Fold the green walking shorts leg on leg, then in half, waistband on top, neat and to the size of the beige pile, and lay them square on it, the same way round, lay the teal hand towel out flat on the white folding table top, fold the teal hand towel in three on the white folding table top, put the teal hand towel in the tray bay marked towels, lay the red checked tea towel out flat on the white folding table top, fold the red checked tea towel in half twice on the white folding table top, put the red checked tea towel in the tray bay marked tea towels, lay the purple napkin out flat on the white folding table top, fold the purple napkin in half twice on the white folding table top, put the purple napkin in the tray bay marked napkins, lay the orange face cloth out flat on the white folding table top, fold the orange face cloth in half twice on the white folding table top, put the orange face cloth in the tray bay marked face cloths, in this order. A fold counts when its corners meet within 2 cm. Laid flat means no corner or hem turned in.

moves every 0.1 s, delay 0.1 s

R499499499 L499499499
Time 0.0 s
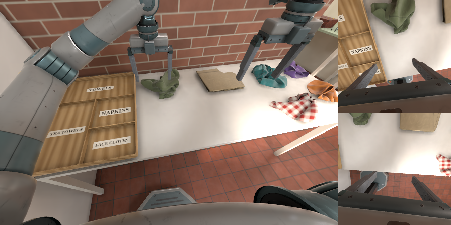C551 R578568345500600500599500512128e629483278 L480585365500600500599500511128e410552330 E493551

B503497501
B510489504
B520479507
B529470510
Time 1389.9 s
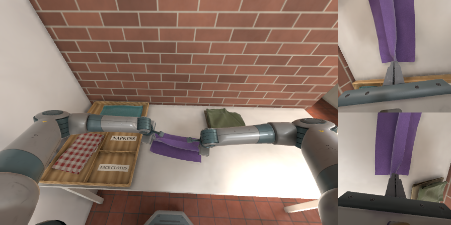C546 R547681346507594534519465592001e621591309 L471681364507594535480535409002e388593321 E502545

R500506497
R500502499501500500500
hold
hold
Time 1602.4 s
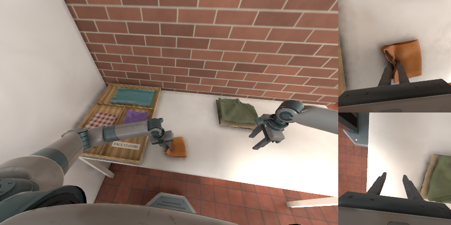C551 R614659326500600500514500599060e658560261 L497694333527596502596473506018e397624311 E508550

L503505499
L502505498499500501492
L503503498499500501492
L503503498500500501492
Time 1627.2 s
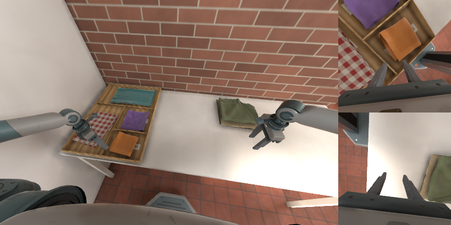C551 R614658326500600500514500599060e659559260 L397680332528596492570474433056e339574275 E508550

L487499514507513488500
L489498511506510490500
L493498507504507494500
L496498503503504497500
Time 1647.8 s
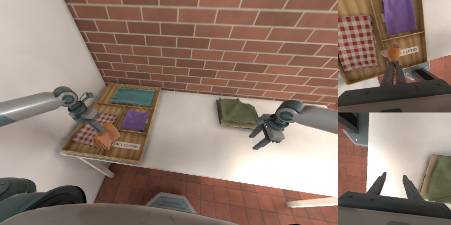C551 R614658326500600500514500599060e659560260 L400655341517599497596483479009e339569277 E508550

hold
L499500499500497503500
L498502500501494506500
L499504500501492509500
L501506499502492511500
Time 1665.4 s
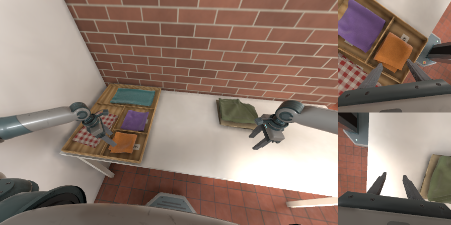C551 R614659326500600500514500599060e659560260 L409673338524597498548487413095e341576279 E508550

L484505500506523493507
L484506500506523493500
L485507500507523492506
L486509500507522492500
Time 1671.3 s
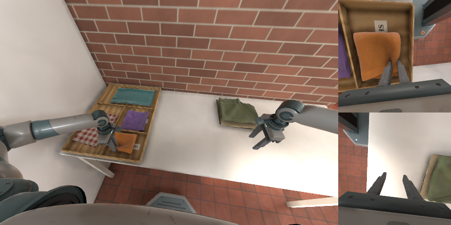C551 R614658326500600500514500599060e659560261 L410690331499599485496485401020e351590291 E508550

L499504503500500500490
L499504504501500500500
L499503504502500500493
L500503504504500500493
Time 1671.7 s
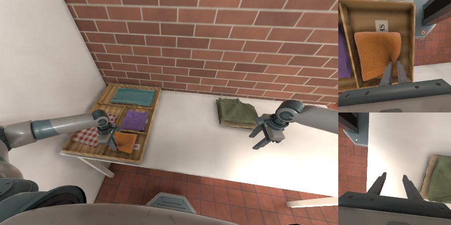C551 R614658326500600500514500599060e659560261 L410691332499599485496485401014e351590291 E508550

L500502504505500500493
hold
hold
hold
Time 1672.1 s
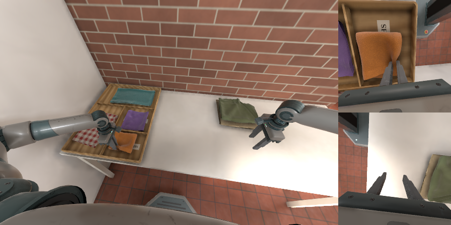C551 R614658326500600500514500599060e659560261 L410691333499599489496489401013e350590290 E508550

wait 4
L499499500501500500500
L499497500502501500500
L498495502504502500500
L497494503505503499500
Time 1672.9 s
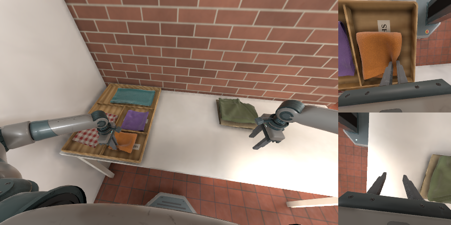C551 R614658326500600500514500599060e659559260 L410690333499600490496490401013e350590290 E508550

L494494504506504499500
L492495505506504499500
L491497506506504500500
L491498505505503500500
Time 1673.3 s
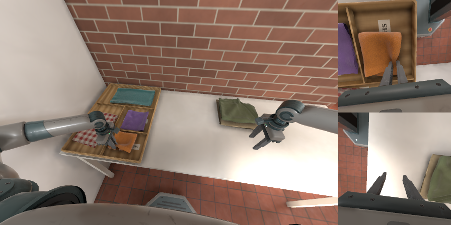C551 R614658326500600500514500599060e659559260 L409689334500600497492497400013e348587287 E508550

L494499504
hold
hold
hold
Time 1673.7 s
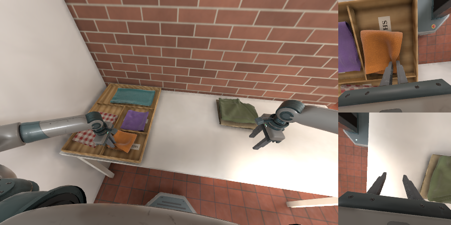C551 R614658326500600500514500599060e659559260 L407688336500600500490500401013e347586286 E508550

hold
L501500497502500500500
L502500496504499500500
L503500494506498499500
L503500492507498499500
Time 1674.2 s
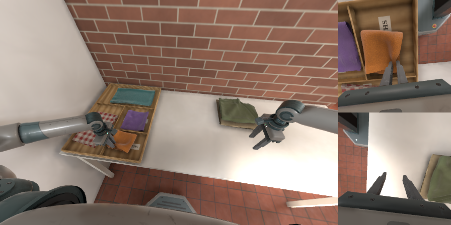C551 R614658325500600500514500599060e659559260 L407688335500600502490502401013e347586285 E508550

L503500491508497499500
L504500490509497499500
L504500489509497499500
L503500490509497499500
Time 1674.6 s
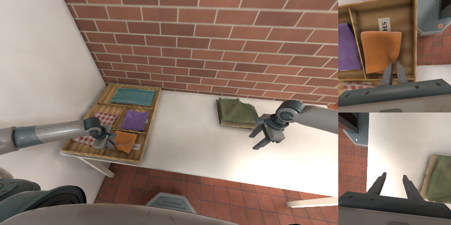C551 R614658326500600500514500599060e659559260 L408689333500600510493510401013e345585282 E508550

L503499491508498499500
L503499493507498499500
hold
hold
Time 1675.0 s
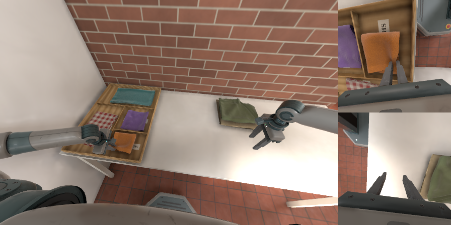C551 R614658326500600500514500599060e659559260 L409689331501598519496519402013e343585279 E508550

hold
L501499499
hold
hold
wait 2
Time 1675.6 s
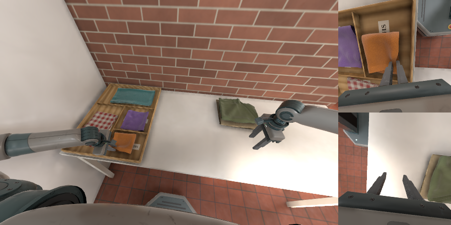C551 R614658326500600500514500599060e659559260 L410689330501598521497521402013e343585278 E508550

L499499496500500500509
L499499492500500500519
L499497487498500501500
L500495485495500501500
L500488487491500501500
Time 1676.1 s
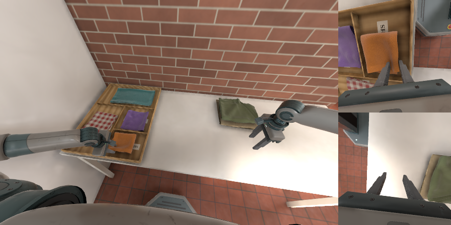C551 R614658326500600500514500599060e659559260 L410688328501598520497520402032e343584277 E508550

L500481491488500500500
L500475496488500500500
L500473499489500500505
L500479500
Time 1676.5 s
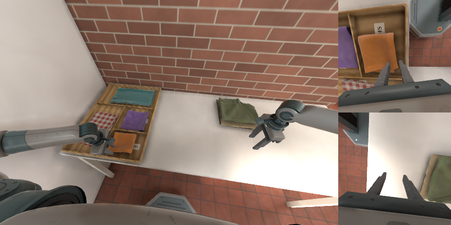C551 R614658326500600500514500599060e659559260 L409683326500600509497509400032e343582279 E508550

L500487499
L500494499498500500497
hold
hold
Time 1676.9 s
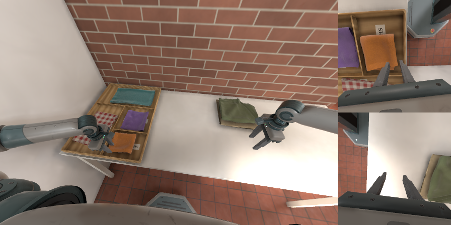C551 R614658326500600500514500599060e659559260 L409679326500600504497504400034e342581280 E508550

hold
hold
hold
L501499499501496499504
L501497500502492499510
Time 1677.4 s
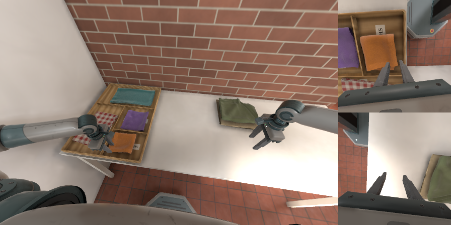C551 R614658326500600500514500599060e659559260 L409679326500600503497503400034e343581280 E508550

L502496500503486498500
L504495500504482497506
L505495500505480497500
L505495500505479496507
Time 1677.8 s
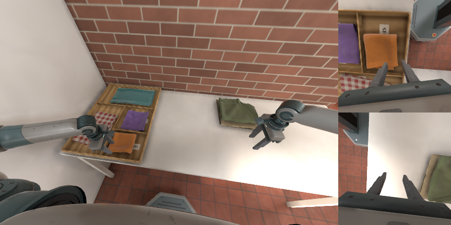C551 R614658326500600500514500599060e659559260 L410678326502600507512506401050e342580279 E508550

L504496501505478497500
L503496500505478496506e498497497
L504497500506478496500e499498497
L504497500506478496506
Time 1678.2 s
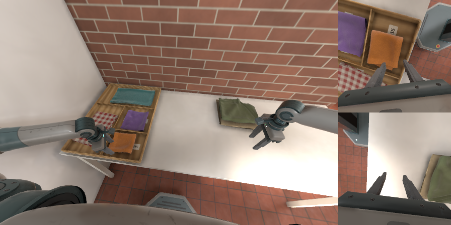C551 R614658326500600500514500599060e659559260 L412677326503599512532510406063e341580278 E508550

L505498500505478496500
L505498500505478496509
L505499500505479495500
L505499500506479494510
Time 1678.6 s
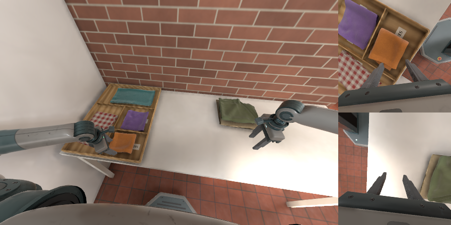C551 R614658326500600500514500599060e659560260 L413676327503598519556514419078e341580276 E508550

L506499500506479493500
L506500499506479493509
L506501500506479493500
L506501501506480492509
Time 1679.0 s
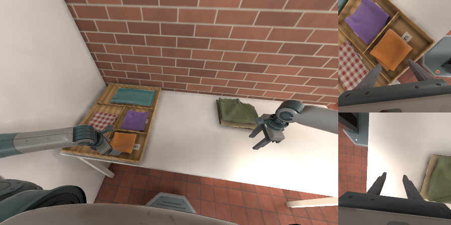C551 R614658326500600500514500599060e659560260 L415676327505597525572514432097e340580275 E508550

L507501501506480492500
L506501500506480492509
L506502499506479492500
L506502499506480492505
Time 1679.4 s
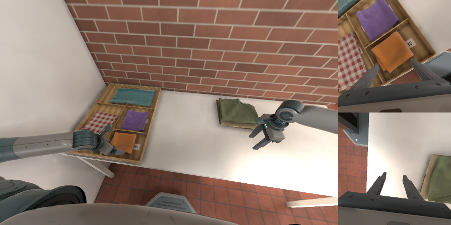C551 R614658326500600500514500599060e659560260 L417677328506594533586511451115e340582273 E508550

L505502500505483493500
L504501500504486495500
L503501500
hold
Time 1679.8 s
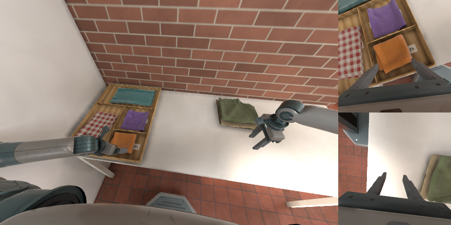C551 R614658326500600500514500599060e659560260 L418678328506592539595506471120e341586271 E508550

hold
hold
hold
L495502501496499500477
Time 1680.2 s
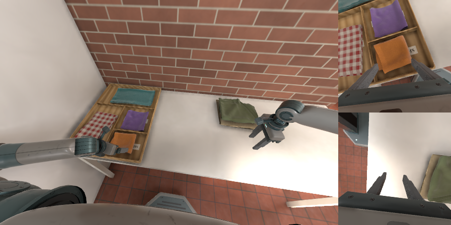C551 R614658326500600500514500599060e659560260 L419678328506591540596506473120e341586271 E508550

L489504503492498500460
L484508505487496501460
L481511506483495501460
L482513506480495502460
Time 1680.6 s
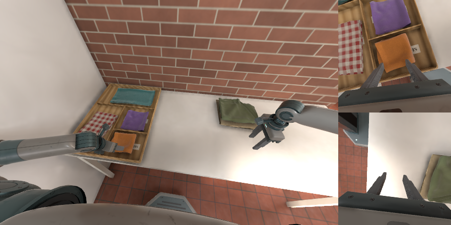C551 R614658326500600500514500599060e659560261 L415680329504595532597504475064e341585272 E508550

L484513505479495502460
L488513504481495501469
L491514502484496501491
L494515501487497501500
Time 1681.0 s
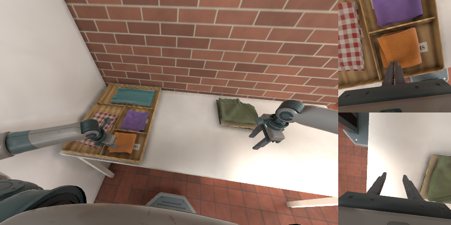C551 R614658326500600500514500599060e659560260 L410684331501599511598501480000e343587277 E508550

L495515501490498501500e511511515
L497515501
L498513501497499501500
L499511500
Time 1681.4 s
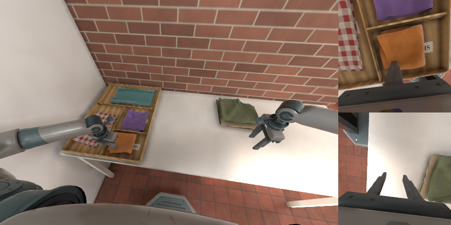C551 R614658326500600500514500599060e659560260 L409689331501600501598500482000e346590281 E508550

L500508499
hold
hold
hold
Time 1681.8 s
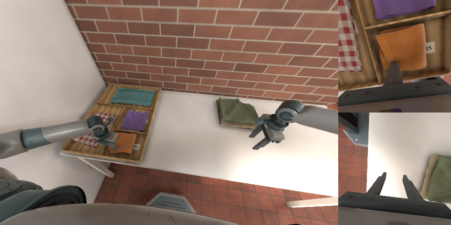C551 R614659326500600500514500599060e659560261 L409691332500600500598500483000e347592283 E508550

L498503499
L497503498
L495503498
L493502498
L491503498
L490503497
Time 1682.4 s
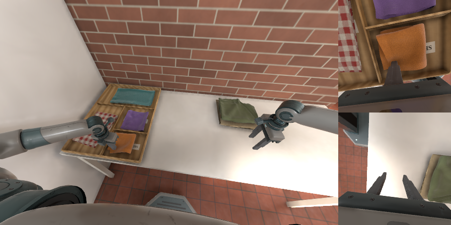C551 R614659326500600500514500599060e658560261 L408691332500600500598500483000e347591282 E508550

L490503496
L490503496
L491503496
L492503497
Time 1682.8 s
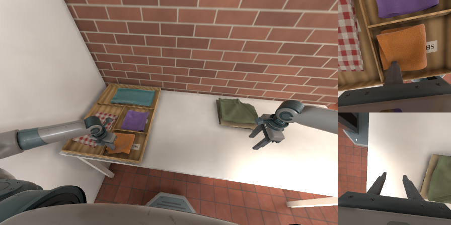C551 R614659326500600500514500599060e659560261 L406691331500600501598500483000e346590281 E508550

hold
hold
hold
hold
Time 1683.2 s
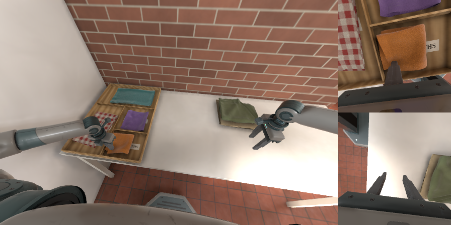C551 R614659326500600500514500599060e659560261 L405691331500600500598500483000e345589280 E508550

L495503498
L494503498
L492503498
L492503499
L491503500
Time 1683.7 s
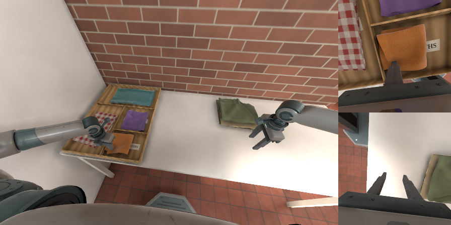C551 R614659326500600500514500599060e659560261 L404691331500600500598500482000e345589280 E508550

L491504502
L491503503
L491503505
L492503505
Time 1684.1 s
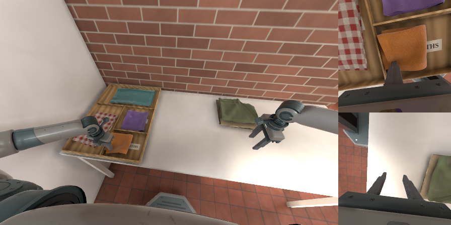C551 R614659326500600500514500599060e659560261 L402691332501600500598499483000e344588280 E508550

L493503505
hold
hold
hold
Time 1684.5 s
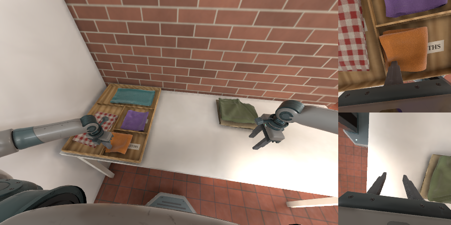C551 R614659326500600500514500599060e659560261 L401691333500600500598500483000e344588280 E508550

hold
L499503499
L502503498
L504503496
L506503494500499500500
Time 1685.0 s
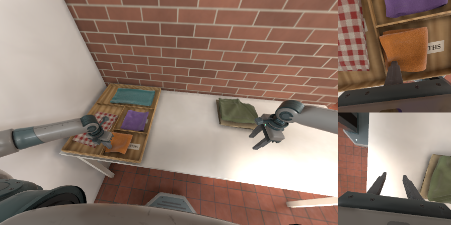C551 R614659326500600500514500599060e659560261 L401691333500600500598500483000e345588280 E508550

L508503492
L510503491
L511503491500499500500
L511503491
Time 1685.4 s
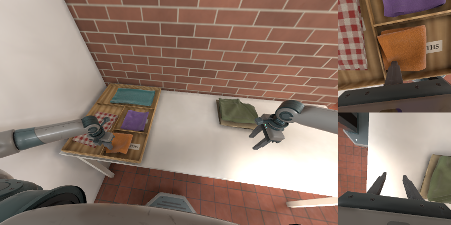C551 R614659326500600500514500599060e659560261 L403691332500600500599500484000e345589280 E508550

L511503491
L511503490499499500500
L510503490
L510503490499499499500
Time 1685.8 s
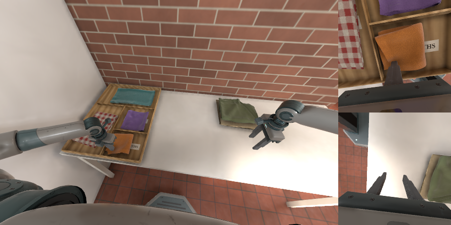C551 R614658326500600500514500599060e659560261 L407691329499600500599501485000e346590280 E508550

L508503492
L506503493500499499500
hold
hold
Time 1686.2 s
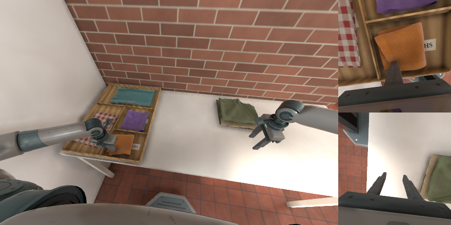C551 R614658326500600500514500599060e659560261 L408691328500600500599500486000e346591280 E508550

L502503496
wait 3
L501501497
L501498498
L501494498
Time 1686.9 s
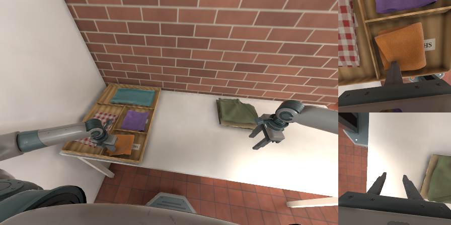C551 R614659326500600500514500599060e659560261 L409691328500600501599500486000e346591280 E508550

L501490498
L501485500500503500500
L501481502500506500500
L503477506500509500500
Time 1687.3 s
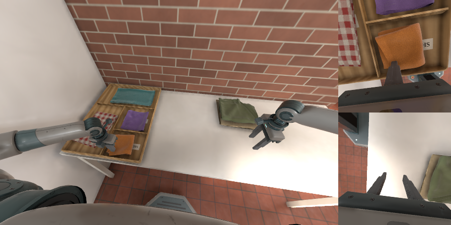C551 R614658326500600500514500599060e659560260 L409688327500600500599500485000e346590280 E508550

L505476509500510500500
L506478510500509500500
L506482510500507500500
L504488506
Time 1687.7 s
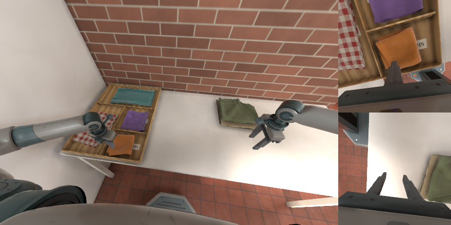C551 R614658326500600500514500599060e659560260 L410681330500600500597500475000e345587282 E508550

L502493503
hold
hold
hold
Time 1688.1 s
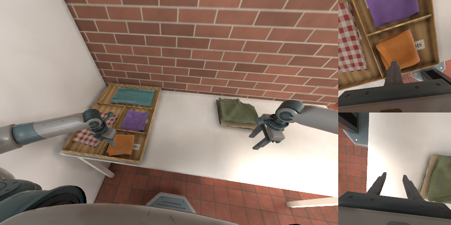C551 R614658326500600500514500599060e659560260 L411679332500600500596500472000e346587283 E508550

L497500508500504500500
L493501517500508500500
L488503527500514500500
L486506532500518500500
L486508532500521500500
